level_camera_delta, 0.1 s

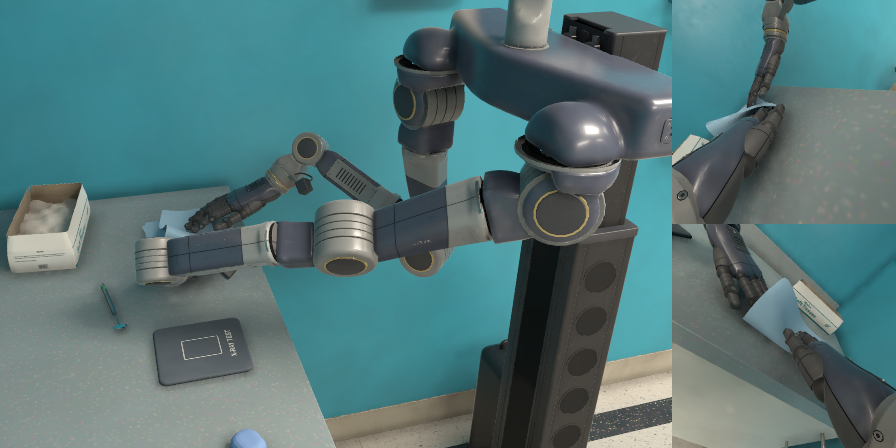R -187 724 1306, -19 98 -5, -95 -20 -23, 29, tips 55 104 75, 26 143 97, 5 153 102, -18 144 98, -40 123 85. L -246 743 1129, 0 96 27, -7 27 -96, 30, tips 56 -104 74, 27 -144 97, 4 -154 101, -17 -145 98, -40 -121 88. Camera 1584, 1 46 89, 100 -1 0

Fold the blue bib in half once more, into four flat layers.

R490503501500492501501t501500500i501500500m500500500r500500500l500500500 L502505499497500500485t500500500i500500500m500512512l499498497
